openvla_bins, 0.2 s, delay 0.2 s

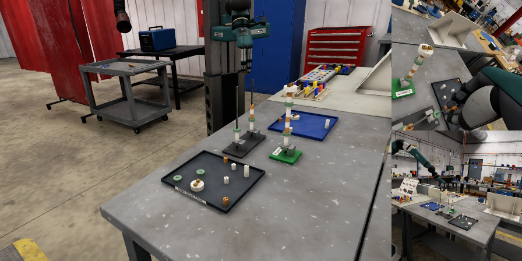R 181 -220 890, 10 90 41, -14 43 -89, 5, tips 15 37 125, 21 56 126, 4 57 125. Base. Camera 473, -8 -91 -42

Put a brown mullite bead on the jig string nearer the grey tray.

115 139 110 128 131 129 0 128 127 128 128 128 128 128 127 128 128 128 128
